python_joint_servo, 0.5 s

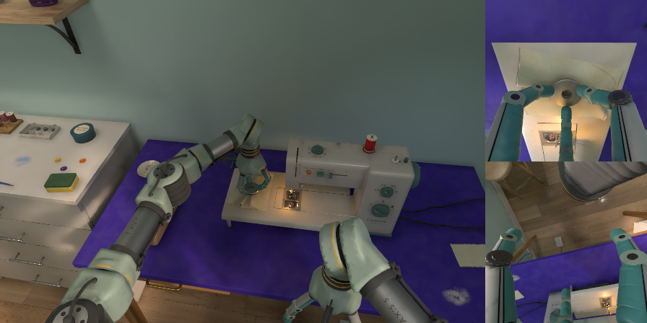R joints 106 10 -85 92 -114 119 134, 451 24 978, 0 0 -100, 0 100 0, 142, tips 0 -82 147, 71 41 147, -71 41 147. L joints 89 45 -85 42 -131 112 34, 599 507 842, 1 0 -100, 26 97 0, 38, tips 0 27 144, 24 -16 145, -22 -12 144. Torso joints 246. Camera 172 -145 1675, 38 63 -68, 83 -56 -5
right.servo_j([1.856, 0.172, -1.488, 1.614, -1.991, 2.078, 2.337])
right.gripper.move(0.142)
right.move_thumb(0.000, -0.082, 0.147)
right.move_index(0.071, 0.041, 0.147)
right.move_middle(-0.071, 0.041, 0.147)
left.servo_j([1.561, 0.792, -1.486, 0.726, -2.278, 1.962, 0.601])
left.gripper.move(0.038)
left.move_thumb(0.000, 0.027, 0.144)
left.move_index(0.024, -0.016, 0.145)
left.move_middle(-0.022, -0.012, 0.144)
torso.move(0.246)

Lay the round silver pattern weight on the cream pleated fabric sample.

right.servo_j([1.855, 0.170, -1.490, 1.610, -1.991, 2.078, 2.334])
left.servo_j([1.555, 0.792, -1.485, 0.725, -2.274, 1.954, 0.605])
left.gripper.move(0.023)
left.move_thumb(0.000, 0.012, 0.138)
left.move_index(0.005, -0.003, 0.135)
left.move_middle(-0.005, -0.003, 0.135)
